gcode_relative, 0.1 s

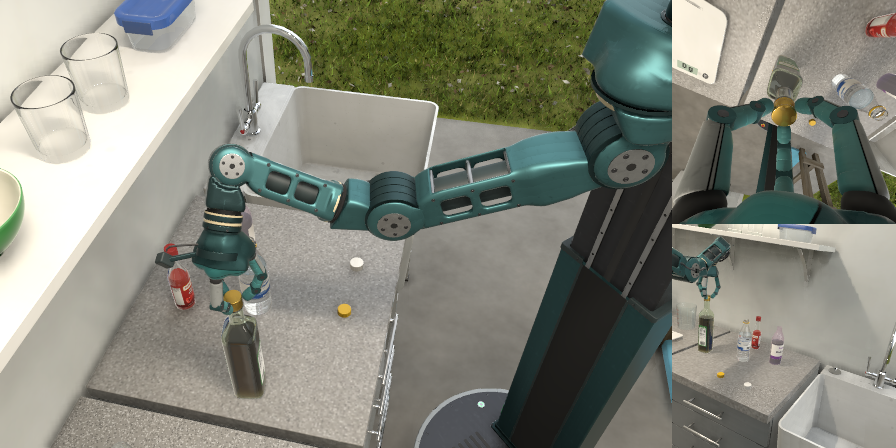R 602 -271 293, 0 0 -100, -72 -69 -1, 31, tips 0 -23 153, 21 12 153, -21 12 152. Camera 798 384 1120, -37 -60 -71, -85 53 -1

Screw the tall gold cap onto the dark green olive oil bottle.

G91 G1 X-0.6 Y0.1 Z-1.0 A0.0 B0.0 C0.0 S14.5
M100 (thumb) 0.0 -4.3 -0.9
M100 (index) 3.7 2.8 -0.8
